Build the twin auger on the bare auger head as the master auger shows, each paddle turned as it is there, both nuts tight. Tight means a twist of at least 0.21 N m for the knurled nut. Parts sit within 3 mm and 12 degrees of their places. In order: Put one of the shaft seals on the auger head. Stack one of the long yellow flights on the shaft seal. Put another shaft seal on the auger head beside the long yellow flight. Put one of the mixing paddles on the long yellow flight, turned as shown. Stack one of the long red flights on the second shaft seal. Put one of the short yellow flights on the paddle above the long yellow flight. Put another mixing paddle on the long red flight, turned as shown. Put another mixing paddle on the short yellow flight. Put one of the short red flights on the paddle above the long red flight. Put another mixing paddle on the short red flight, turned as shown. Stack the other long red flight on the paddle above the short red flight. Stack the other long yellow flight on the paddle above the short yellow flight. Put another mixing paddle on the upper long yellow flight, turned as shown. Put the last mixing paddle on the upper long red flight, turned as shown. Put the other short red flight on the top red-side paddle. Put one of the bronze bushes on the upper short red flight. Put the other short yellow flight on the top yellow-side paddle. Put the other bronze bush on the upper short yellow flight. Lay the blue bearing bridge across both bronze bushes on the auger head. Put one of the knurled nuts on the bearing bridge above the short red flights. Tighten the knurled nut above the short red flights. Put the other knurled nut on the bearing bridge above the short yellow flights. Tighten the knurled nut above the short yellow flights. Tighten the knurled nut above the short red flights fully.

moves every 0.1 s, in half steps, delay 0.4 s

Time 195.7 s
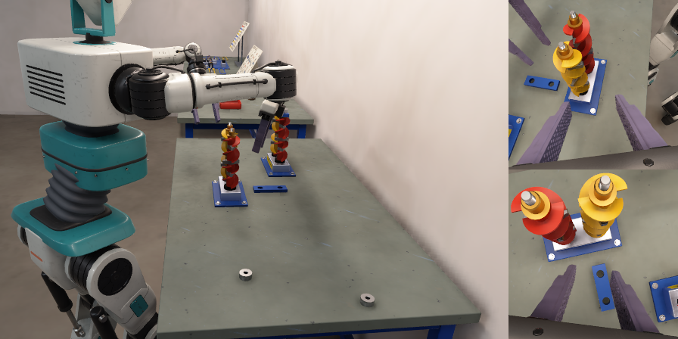C522 R511622587478597504520500598052e518550509 L465605610525581447410500457067e375558629

R530578516502476482500
R521564510503482486500
R511546506501488490500
R506524503
R501508501
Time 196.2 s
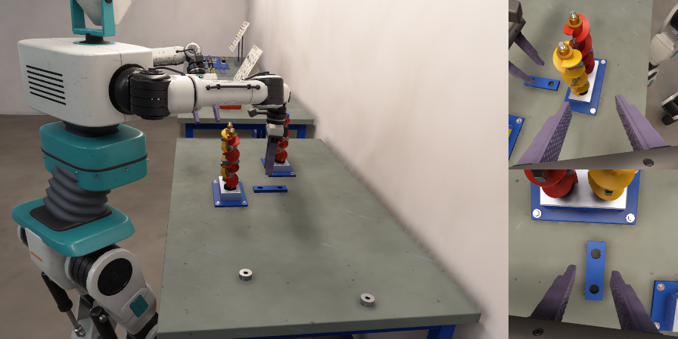C522 R521644592494600499495501600052e512558520 L465605610525581447410500457067e375558629

hold
hold
R500516500501500499500
R500534500
R500540500
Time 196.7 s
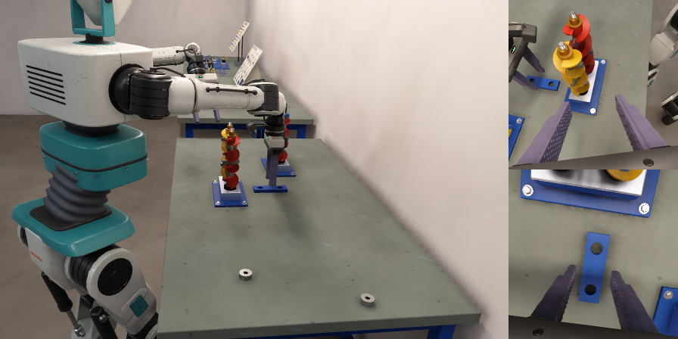C522 R523653594499600499487501599052e509564523 L465605610525581447410500457067e375558629

R500536500
R499522501
hold
R501502499
R501502499500500500471
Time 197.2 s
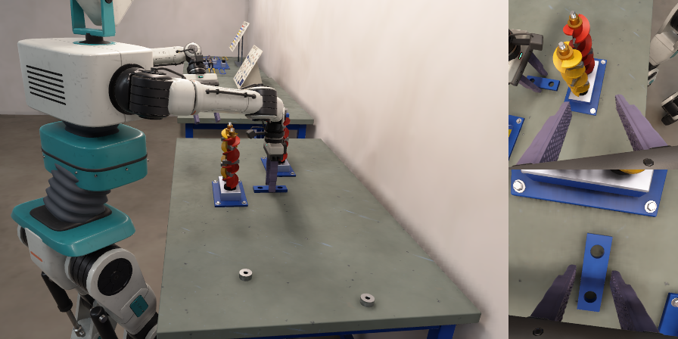C522 R523660594500600500487500599052e508567524 L465605610525581447410500457067e375558629

hold
hold
hold
hold
hold
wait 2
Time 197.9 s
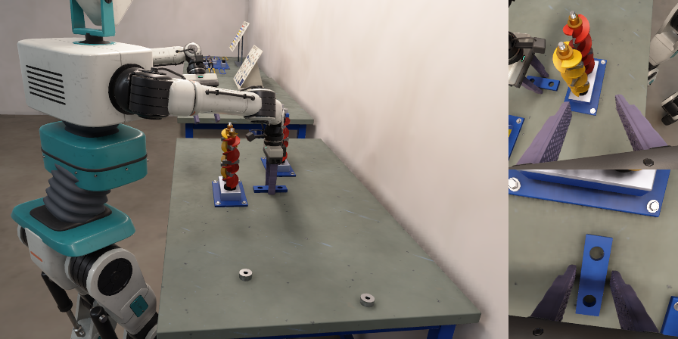C522 R523661594500600500487500599049e507568525 L465605610525581447410500457067e375558629

R500482500500506500500
R499462499500514500500
R499446499500524500500
R496440499499530501500
R494436500499534501500
R492438500500534500500
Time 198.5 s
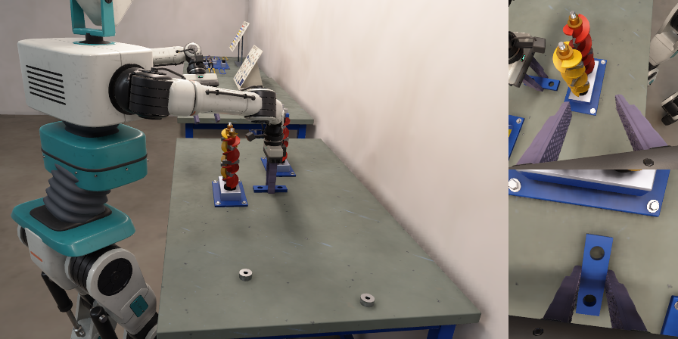C522 R523661593500600500488500599036e508568524 L465605610525581447410500457067e375558629

R489438497500534500500
R487438496500534500500
R484440496500532500500
R483442494499532501500
R482442493499534501500
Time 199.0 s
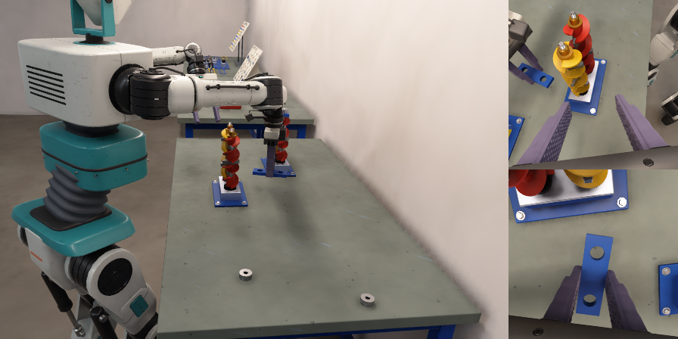C522 R522645593500600500514500599036e511558521 L465605610525581447410500457067e375558629

R480442494500534500500
R477442494500534500500
R476442493500534500500e500464492
R475444491500532500500e499460490
R472446491500532503500
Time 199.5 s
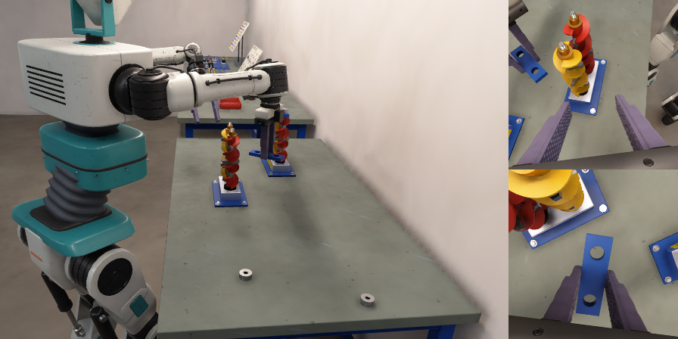C522 R518629592500600500545500589036e513549517 L465605610525581447410500457067e375558629

R470448490499534501500
R469448491500534500500
R465450490500534500500
R459454487499534501500
R455462485499534501500
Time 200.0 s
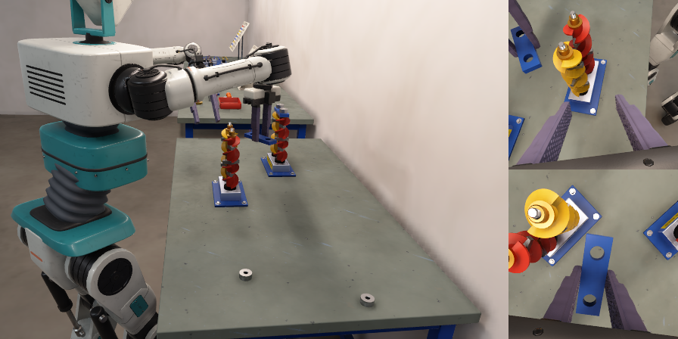C522 R511611590500600500574500568036e514539514 L465605610525581447410500457067e375558629

R449470485500534500500
R446480483500532500500
R446492483500532500500
R456500487499526501500
R466504491499518501500
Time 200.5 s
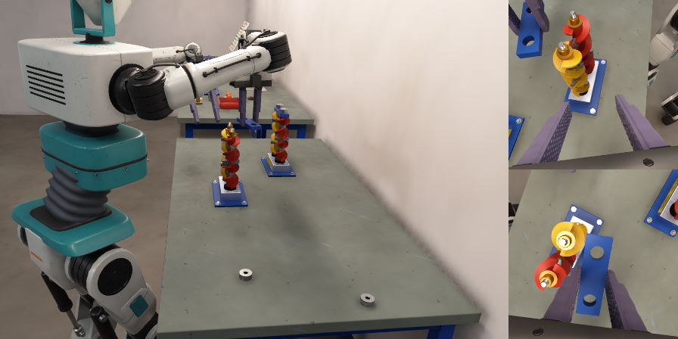C522 R500599586500600500592500540036e513532512 L465605610525581447410500457067e375558629

R482504496501510501500
hold
hold
hold
R500504500
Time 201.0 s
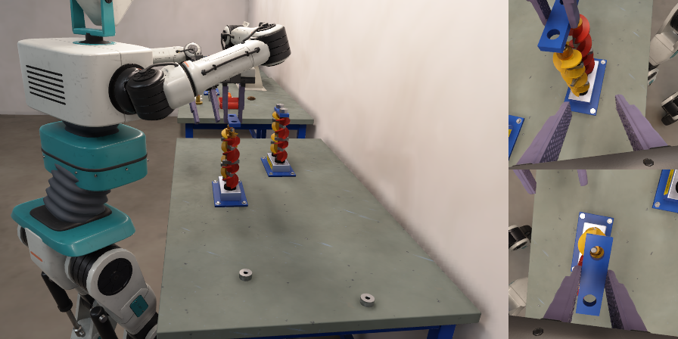C522 R487596582501600500599500514036e512528512 L465605610525581447410500457067e375558629

R501510499
R501514499
R500516500
R500520500
R500524500
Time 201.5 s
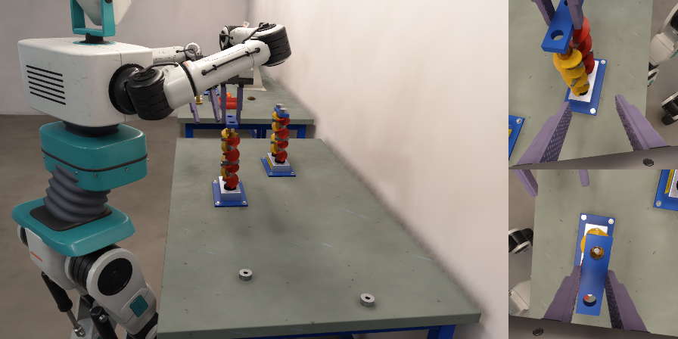C522 R487597582500600500599500513036e512528511 L465605610525581447410500457067e375558629

R500520500
R500514500499500501512
hold
hold
hold
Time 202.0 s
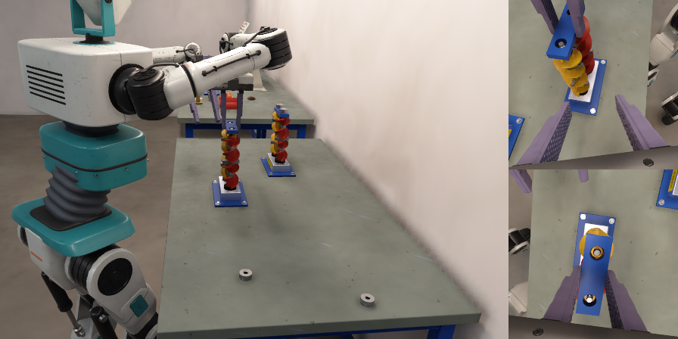C522 R487602582500600500599500513036e513531511 L465605610525581447410500457067e375558629

R500500500
hold
hold
R503486477
R507472453500498497500e512478455
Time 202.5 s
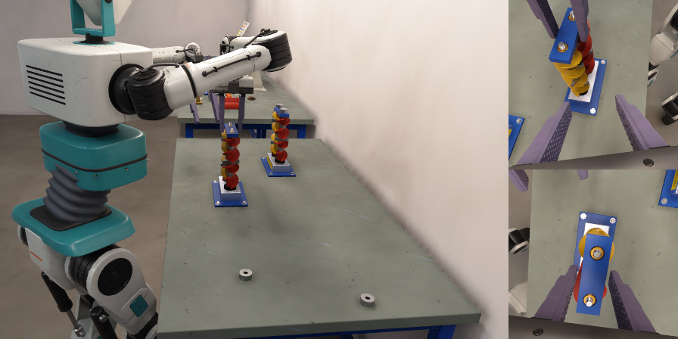C522 R487604582500600500599500513048e513532512 L465605610525581447410500457067e375558629

R520476429501490499500e522484431
R535490413500482500500e529502413
R547504408499480501500e529514404
R550516408497478500500
R550522411497476500500
R552524413499478501500
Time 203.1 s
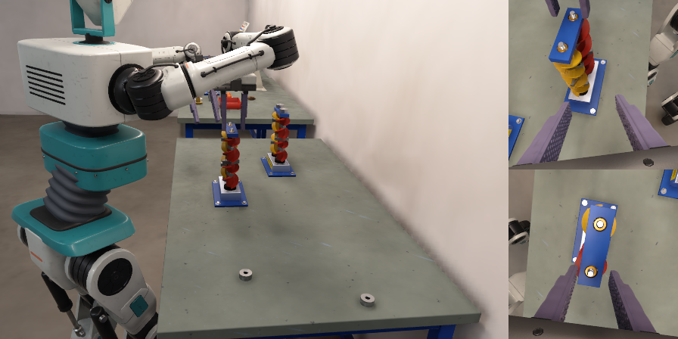C522 R490600570501600501598499518048e516529502 L465605610525581447410500457067e375558629

R554526413499478501500
R553528414499478499500
R553530417499478499500
R553530417497478500500
R554530416497478500500
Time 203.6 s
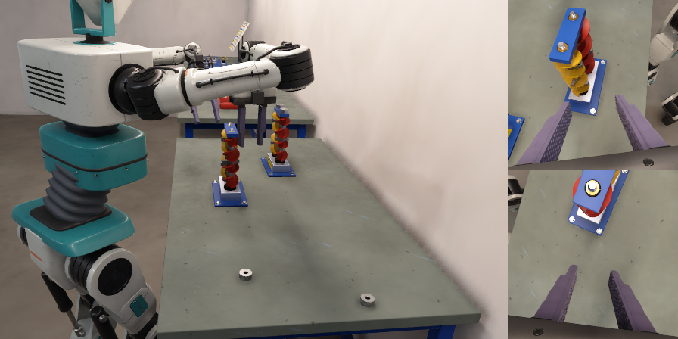C522 R504605545500600501592500539048e522536475 L465605610525581447410500457067e375558629

R554530416499478499500
R553532417499478499500
R554532418500478500500
R554532418500478500500
R554532418499478499500
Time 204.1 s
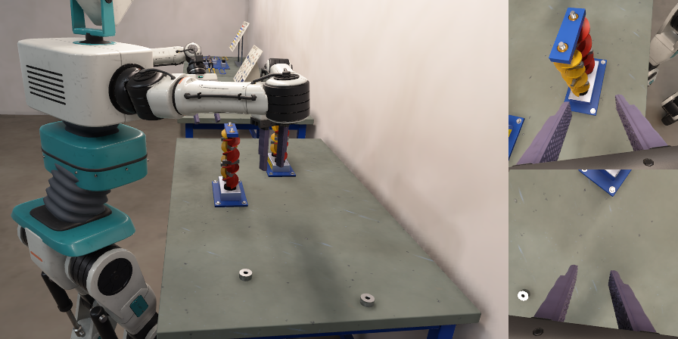C522 R520613522500600500582500558048e518547449 L465605610525581447410500457067e375558629

R554534418499476499500
R554534418499476499500e465526462 Le501500499
R554534418499478499500e469522469
R556534420499478499500e473518476
R554534418499478499500
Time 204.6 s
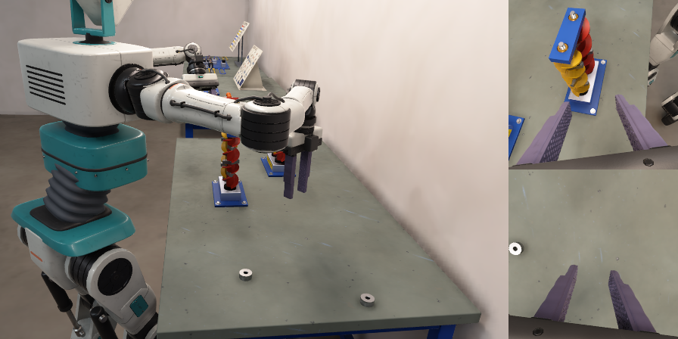C522 R535622499500600501567500574048e507555430 L465605610525581447410500457067e375558629

R553534420499478499500
R553536420499478499500
R554538421501478499500
R554540418499478499500e501504501
R553540420499476499500
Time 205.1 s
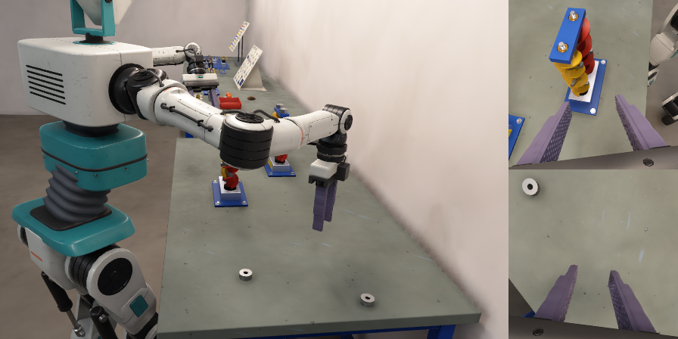C522 R550632476500600500550500587048e499561422 L465605610525581447410500457067e375558629

R553542425500476497500
R550546428499478499500
R537544447499484499500
R521538470500490497500
R510522487499494499500
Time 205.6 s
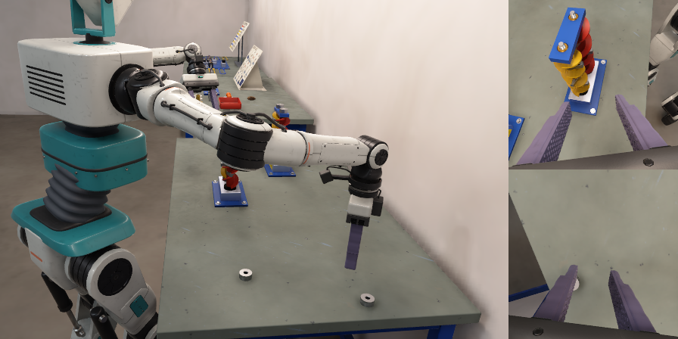C522 R565643453499600501530499595048e498561421 L465605610525581447410500457067e375558629

hold
hold
hold
R500516500
R500534500
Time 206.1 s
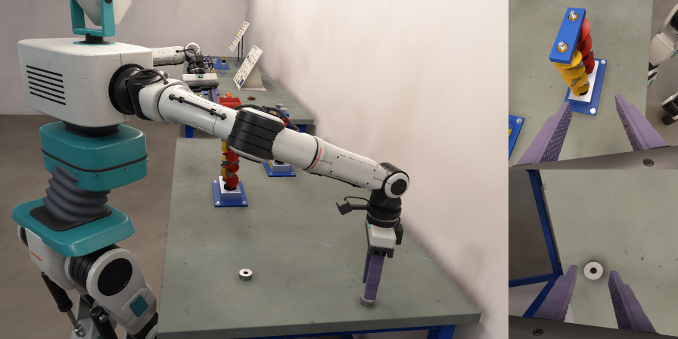C522 R572652443500600500519500598048e503559426 L465605610525581447410500457067e375558629

R500538500
R500532500
R499518499
R500506500
hold
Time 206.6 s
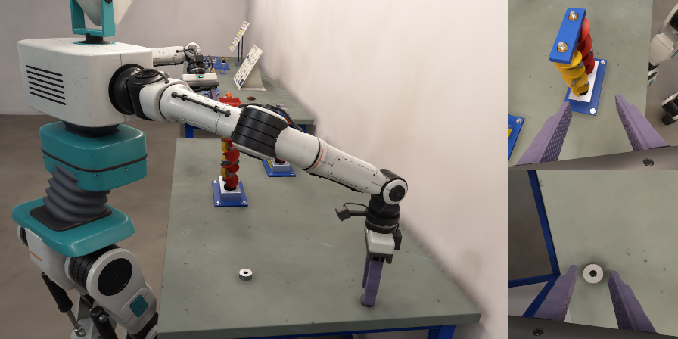C522 R572657443500600500519500598048e505558427 L465605610525581447410500457067e375558629

R500500500501500499471
hold
R500500500500500500500
hold
hold
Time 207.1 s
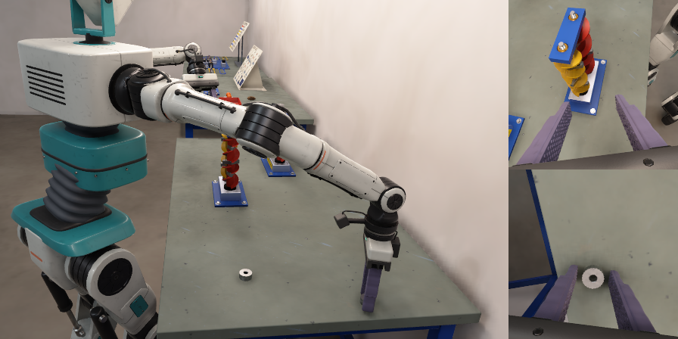C522 R572661443500600500519500598048e507558430 L465605610525581447410500457067e375558629

hold
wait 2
R493478510
R486454523
R474442542
R461442561
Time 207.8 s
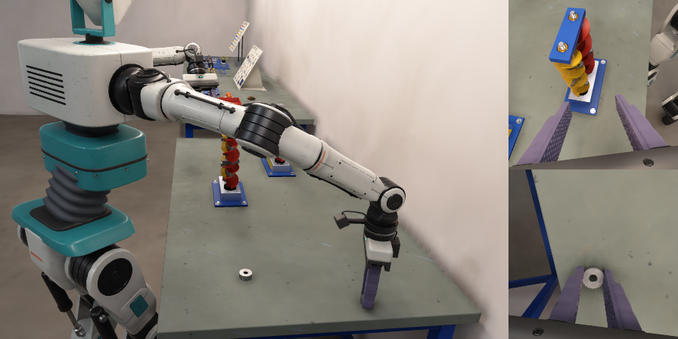C522 R572661443500600500519500598028e506558429 L465605610525581447410500457067e375558629

R454446570
R450450575
R451454576
R450456577
R448456579
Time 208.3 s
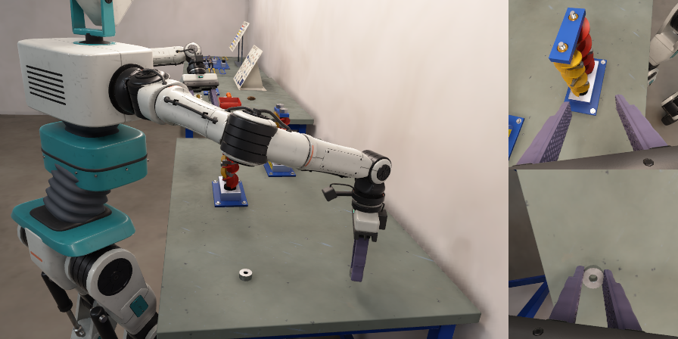C522 R566649452501600500519500598028e500559422 L465605610525581447410500457067e375558629

R450458577
R451458579
R450458580
R448460579
R450460577
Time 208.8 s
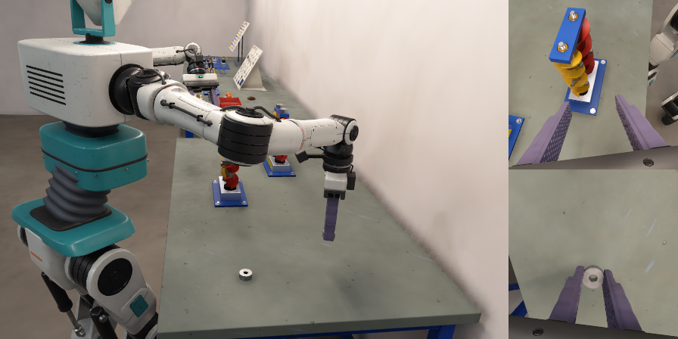C522 R551635475501600500519500598028e498559421 L465605610525581447410500457067e375558629

R450460577
R448460579
R450460580
R450462580
R450462580e535472564
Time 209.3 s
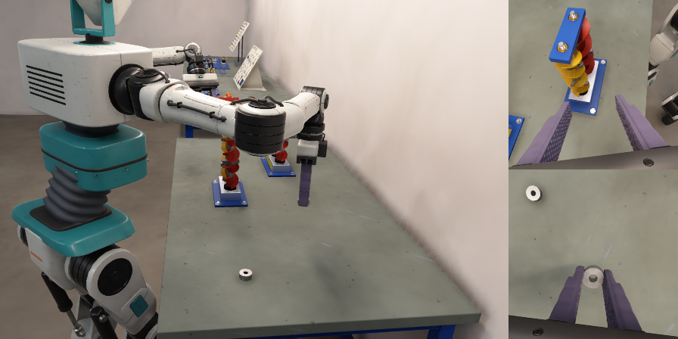C522 R538624495501600500519500598028e505556427 L465605610525581447410500457067e375558629

R448462579e533468568
R448464579e529464572
R448466579
R448464582
R448466582e515464586
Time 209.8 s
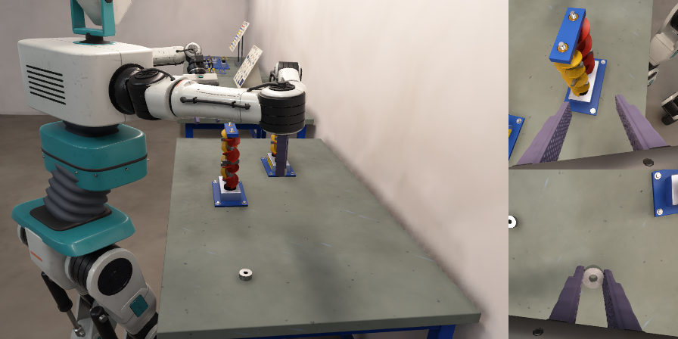C522 R523612519501600500519500598028e515551443 L465605610525581447410500457067e375558629

R448468582e508462588
R448470582e501464589
R448474582e495470592
R447476583e489474592
R446480584e482476593
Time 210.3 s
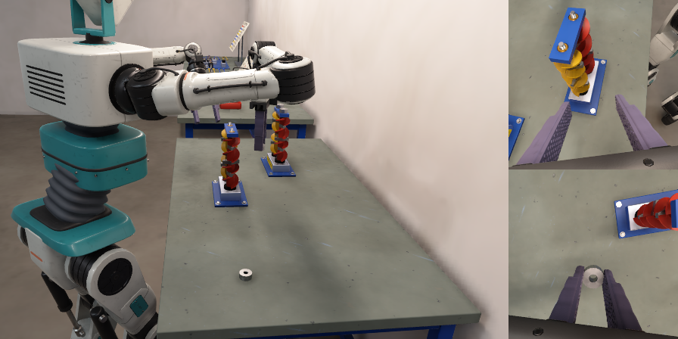C522 R508602542501600500519500598028e522541466 L465605610525581447410500457067e375558629

R447488580e477480590
R458496566
R470504546
R484504524
hold
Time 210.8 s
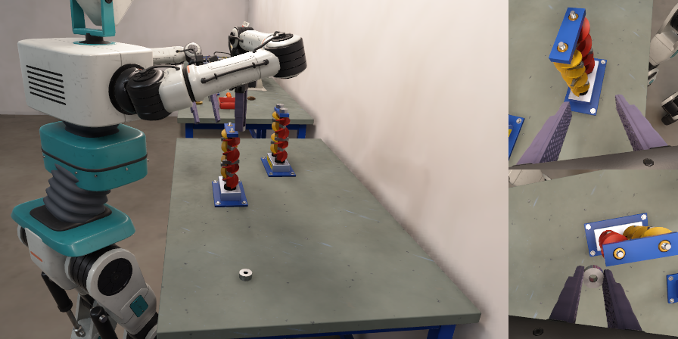C522 R495596563500600500519500598028e520532492 L465605610525581447410500457067e375558629

hold
hold
R503506500
R503510500
R501512499
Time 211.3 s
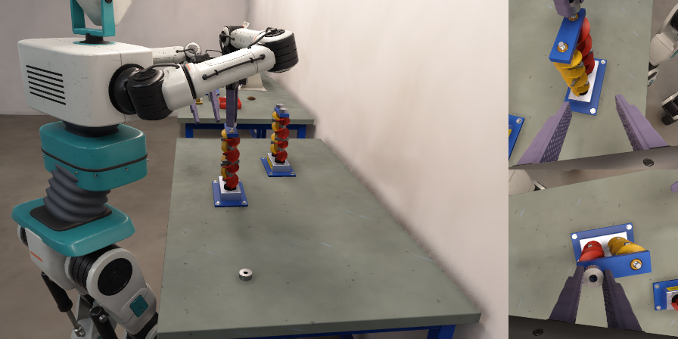C522 R488596574500600500519499598028e516531504 L465605610525581447410500457067e375558629

R501512499
R501510499
R500508500
hold
hold
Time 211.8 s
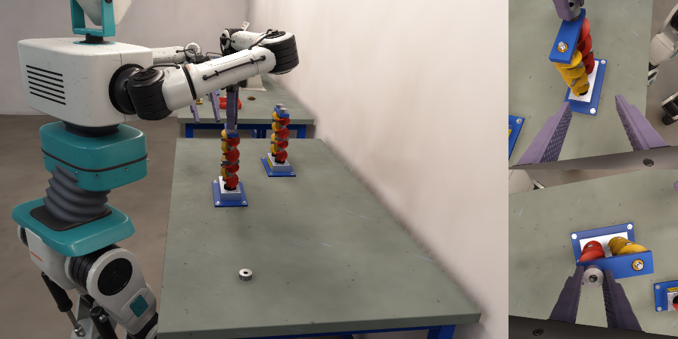C522 R488598573500600501519499598028e516532504 L465605610525581447410500457067e375558629

hold
R503504500499542501500
R503504500499584501500
R501504499499598499500e494484500
R501504499499600499500
R501504499500600500500
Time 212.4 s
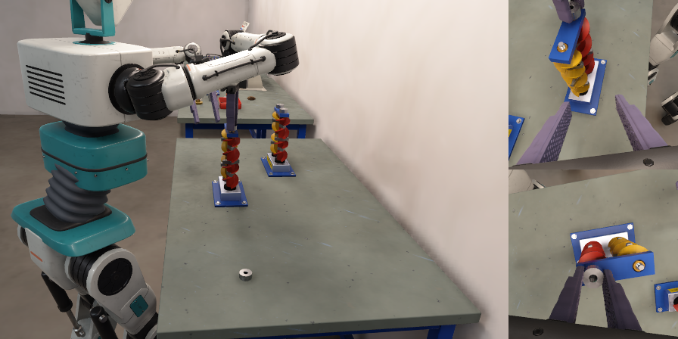C522 R488599573500600501519499598028e516532504 L465605610525581447410500457067e375558629

R501504499500600500500
R501504499497600500500e491480503
R501504499497600500500
R500504500500600500500
R500502500500600500500
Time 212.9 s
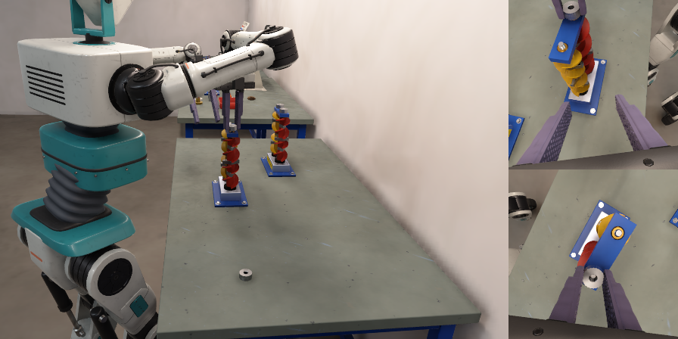C522 R488599573500600501592500539028e516529503 L465605610525581447410500457067e375558629

R500502500499600501500
R500502500500600500500e489478500
R500502500500600500500
R500502500500598500500
R500502500500598500500
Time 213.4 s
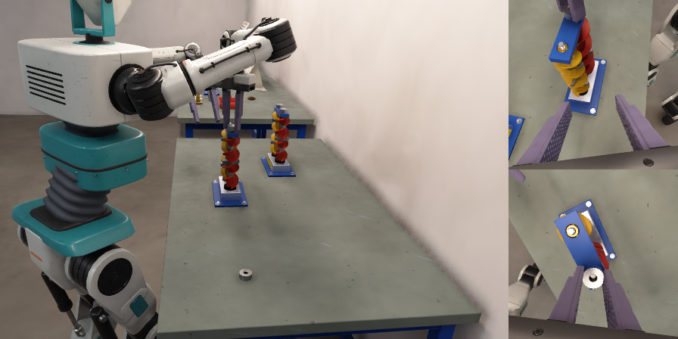C522 R488599573500600500589500455028e514524503 L465605610525581447410500457067e375558629

R500502500499600501500
R500502500499600501500e486476503
R500502500500598500500
R500502500499598499500
R500502500499592501512
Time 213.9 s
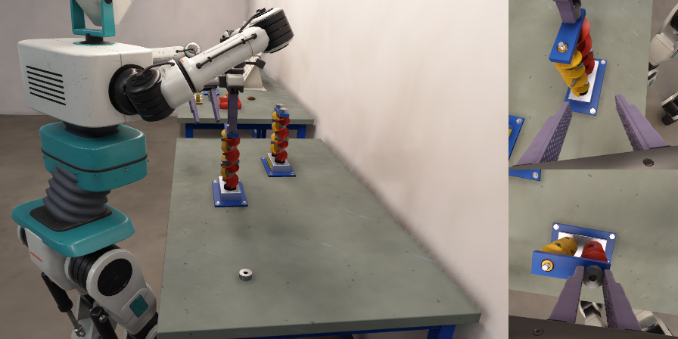C522 R488599573500600500505500400028e511519503 L465605610525581447410500457067e375558629

R500502500500556500500
R500502500499518499500
hold
R500500500500500500500
hold
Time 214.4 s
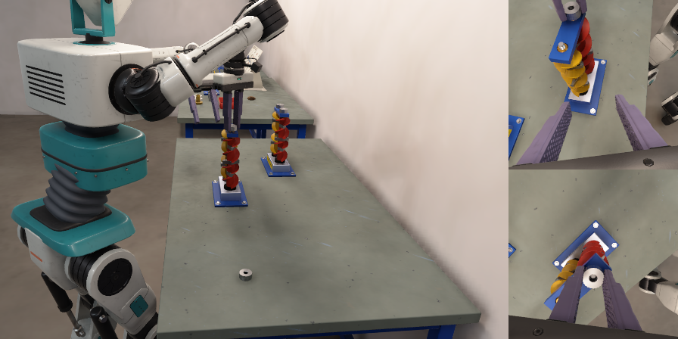C522 R488599573500600501426500433028e508513503 L465605610525581447410500457067e375558629

hold
hold
R500500503500456500500
R500500500500412500500
R501500499500400500500
R500500500500400500500e511518500
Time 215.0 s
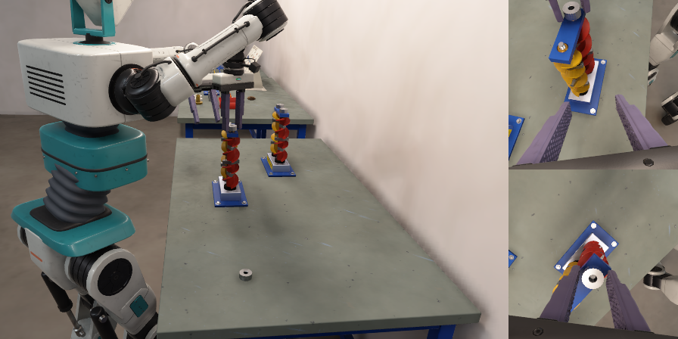C522 R488600573500600500424500436040e507513503 L465605610525581447410500457067e375558629

R500500500500398500500
R500500500500398500500
R500502500500400500500
R500500500500400500500
R500500500500398500500e507514499
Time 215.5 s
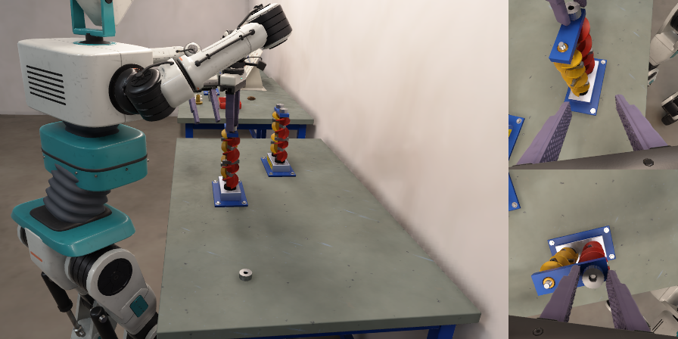C522 R488599573500600500475500403040e510517503 L465605610525581447410500457067e375558629

R501500501500398500500
R500500500500400500500
R501500499500400500500
R500502500500398500500
R500500500500398500500e506512500
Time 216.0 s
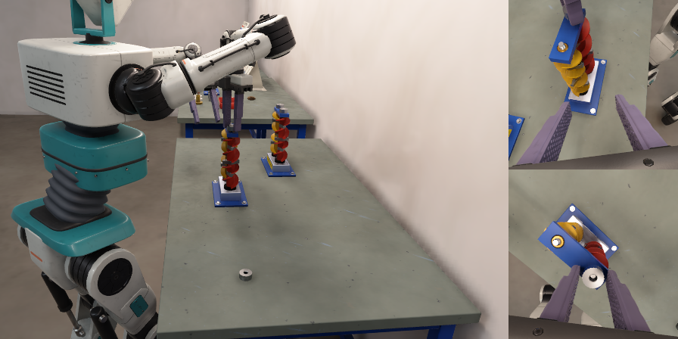C522 R488600573500600500574500433040e513523503 L465605610525581447410500457067e375558629

R500500500499400501500
R500500500499400501500
R500502500501398501500
R500500500501398501500e503510500
R500500500500400500500
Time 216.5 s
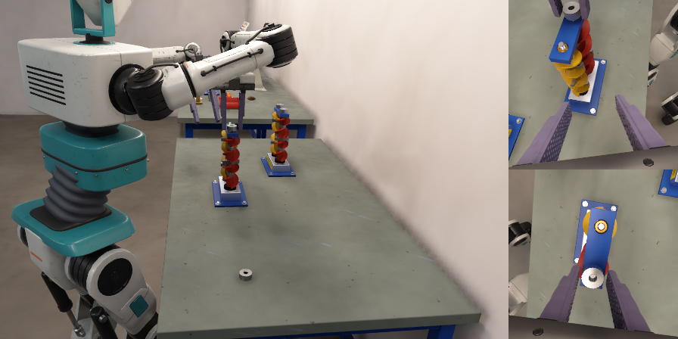C522 R488600573501600500597499524040e515528503 L465605610525581447410500457067e375558629

R500500500500400500500
R500500500500398500500
R500500500500398500500
R500500500500400500500e501508501
R500500500500400500500
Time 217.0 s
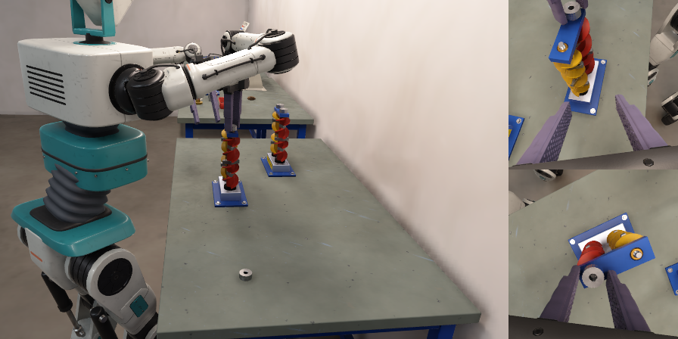C522 R488600573500600500535500594040e516532504 L465605610525581447410500457067e375558629

R500500500500398500500
R500500500500398500500
R500500500500400500500e501506501
R500500500500400500500
R500500500500398500500
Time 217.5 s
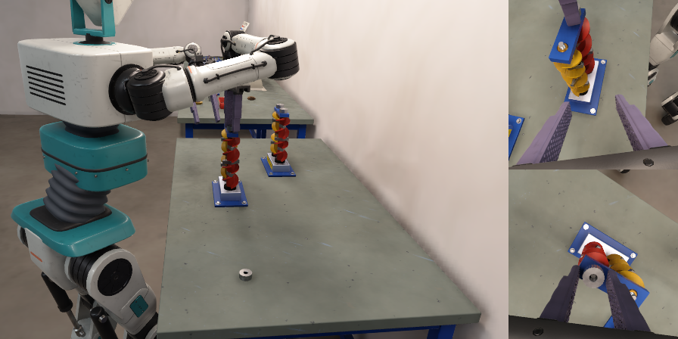C522 R488599573500600500442500581040e517535504 L465605610525581447410500457067e375558629

R500502500500406500500
R500500500500442500500
hold
R500500500501498499500
R500500500501500499477
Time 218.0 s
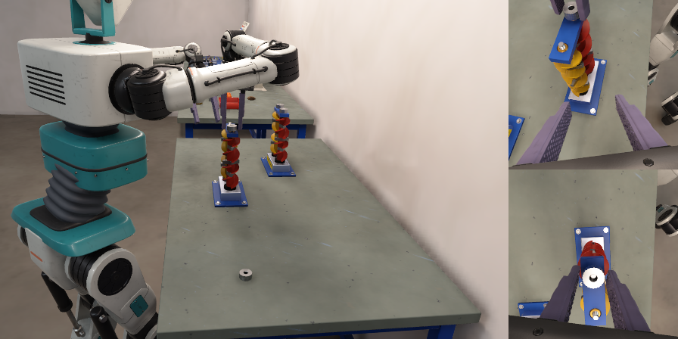C522 R488599573500600500400500507040e518539505 L465605610525581447410500457067e375558629

R500500500500500500500
hold
hold
hold
hold
